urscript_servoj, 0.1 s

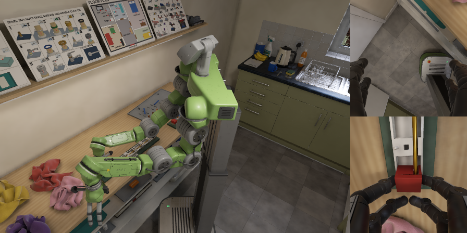R joints -28 34 8 53 139 113 31, 583 48 909, 8 -3 -100, -75 66 -8, 33, tips 18 -23 147, 18 25 146, -18 8 142, -18 -9 142. L joints 29 2 94 21 73 -162 133, 479 423 1146, 0 0 -100, 0 -100 0, 126, tips 18 74 147, 18 -74 147, -18 -74 147, -18 74 147. Torso joints 816. Base. Camera 225 993 2068, -6 -80 -60, -100 4 5
servoj([-0.4814, 0.6015, 0.1462, 0.9262, 2.4313, 1.9706, 0.5495]) # right
rq_move(189) # right
set_thumb([0.018, -0.023, 0.147]) # right
set_index([0.018, 0.025, 0.146]) # right
set_middle([-0.018, 0.008, 0.142]) # right
set_ring([-0.018, -0.009, 0.142]) # right
servoj([0.5111, 0.0386, 1.6490, 0.3666, 1.2665, -2.8313, 2.3267]) # left
rq_move(0) # left
set_thumb([0.018, 0.074, 0.147]) # left
set_index([0.018, -0.074, 0.147]) # left
set_middle([-0.018, -0.074, 0.147]) # left
set_ring([-0.018, 0.074, 0.147]) # left
set_torso([0.816])
set_base([0.000, 0.000, 0.0000])

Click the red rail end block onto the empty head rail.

servoj([-0.4806, 0.6015, 0.1303, 0.9182, 2.4432, 1.9361, 0.5680]) # right
rq_move(220) # right
set_thumb([0.018, -0.008, 0.142]) # right
set_index([0.017, 0.005, 0.141]) # right
set_middle([-0.018, 0.005, 0.141]) # right
set_ring([-0.018, -0.006, 0.141]) # right
servoj([0.5090, 0.0473, 1.6415, 0.3639, 1.2648, -2.8303, 2.3275]) # left
set_base([0.000, 0.000, 0.0002])
